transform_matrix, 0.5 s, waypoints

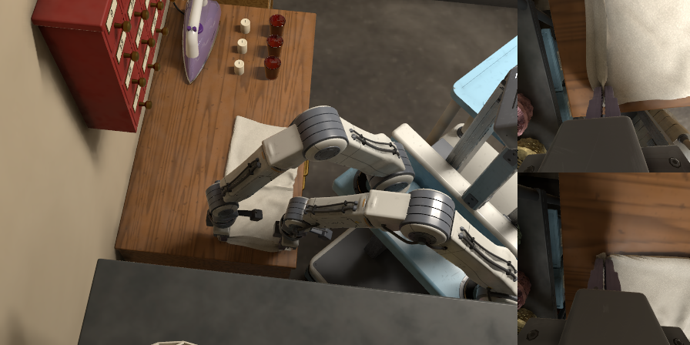R 658 -352 14, 1 0 -100, -71 -71 -1, 2. L 553 -238 15, 5 -10 -99, -71 -70 3, 3. Camera 926 70 1440, -29 -32 -90, -78 63 2
right matrix: 0.706 -0.708 0.012 0.658 -0.708 -0.707 -0.003 -0.352 0.010 -0.006 -1.000 0.014; gripper: 0.002
left matrix: 0.703 -0.709 0.054 0.553 -0.703 -0.704 -0.100 -0.238 0.109 0.033 -0.993 0.015; gripper: 0.003

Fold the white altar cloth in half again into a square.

right matrix: 0.706 -0.708 0.005 0.655 -0.708 -0.706 -0.001 -0.356 0.004 -0.003 -1.000 0.034; gripper: 0.000
left matrix: 0.707 -0.705 0.052 0.550 -0.699 -0.709 -0.094 -0.242 0.103 0.030 -0.994 0.040
